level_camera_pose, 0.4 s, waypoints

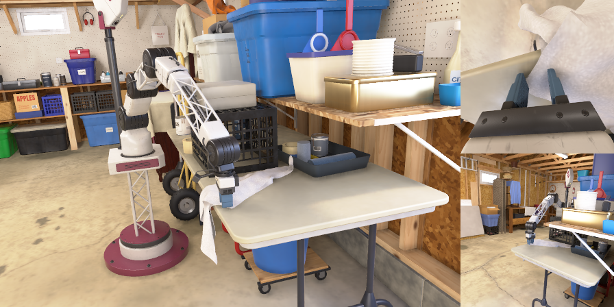R -45 513 1205, -1 100 2, -19 -2 98, 36. Camera 1270, -2 27 96, 100 6 0
R489628551499600502481498598036

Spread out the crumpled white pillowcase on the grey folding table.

R489629551500600501481499598031
